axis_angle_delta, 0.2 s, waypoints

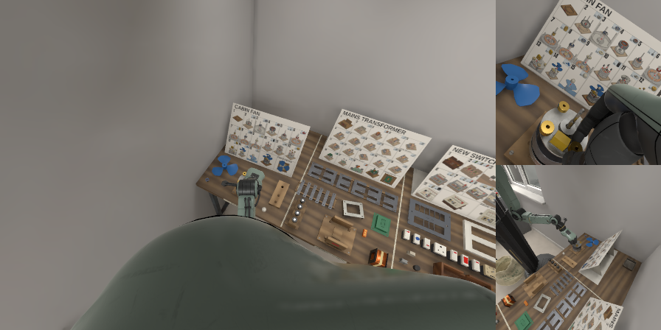R 526 -161 108, 6 8 -100, 77 -63 0, 5, tips 22 38 149, 21 73 150, 8 52 79, -14 50 71. Base. Head -17 57. Camera 97 -20 1001, 52 -16 -84, -30 -95 0

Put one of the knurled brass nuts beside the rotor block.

position: 0.0 -0.1 0.2; rotation: -0.02 -0.09 1.00 6.2; gripper: 0.0; thumb: -0.3 1.1 -0.4; index: 0.2 -1.1 -0.3; middle: 0.0 0.1 -0.2; ring: 0.0 0.1 -0.2
base: 0.0 0.0 0.0
